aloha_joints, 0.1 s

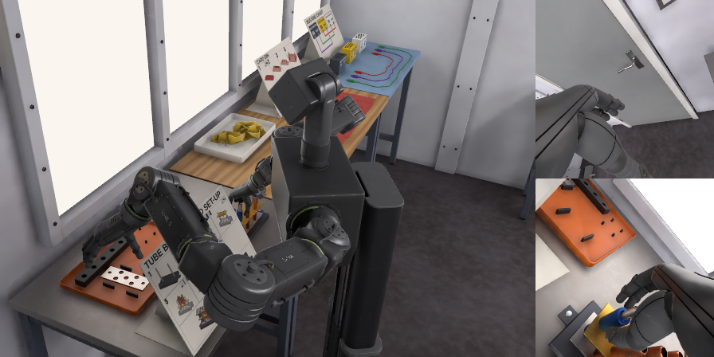R joints 89 137 -140 133 7 -28 65, 181 -449 957, 1 -1 -100, 93 -38 1, 29, tips 12 19 104, 20 60 105, 5 60 105, -8 34 55, -18 33 50. L joints 119 52 -96 119 79 -81 68, 493 165 1297, 0 0 -100, -100 0 0, 81, tips 13 10 103, 18 -89 104, 3 -90 105, -11 -90 102, -24 -88 86. Torso joints 874. Base. Camera 322 1102 2071, -13 -84 -53, -99 12 4
[2.069, 0.906, -1.681, 2.071, 1.382, -1.418, 1.184, 1.00, 0.013, 0.010, 0.103, 0.018, -0.089, 0.104, 0.003, -0.090, 0.105, -0.011, -0.090, 0.102, -0.024, -0.088, 0.086, 1.545, 2.391, -2.447, 2.321, 0.125, -0.484, 1.130, 0.36, 0.012, 0.019, 0.104, 0.020, 0.060, 0.105, 0.005, 0.060, 0.105, -0.008, 0.034, 0.055, -0.018, 0.033, 0.050, 0.874, 0.000, 0.000, 0.000]

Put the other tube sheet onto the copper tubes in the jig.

[2.069, 0.906, -1.681, 2.071, 1.382, -1.418, 1.184, 1.00, 0.013, 0.010, 0.103, 0.018, -0.089, 0.104, 0.003, -0.090, 0.105, -0.011, -0.090, 0.102, -0.024, -0.088, 0.086, 1.512, 2.394, -2.411, 2.344, 0.144, -0.487, 1.130, 0.36, 0.012, 0.018, 0.104, 0.020, 0.060, 0.105, 0.005, 0.061, 0.105, -0.008, 0.034, 0.055, -0.018, 0.033, 0.049, 0.874, 0.000, 0.000, 0.000]
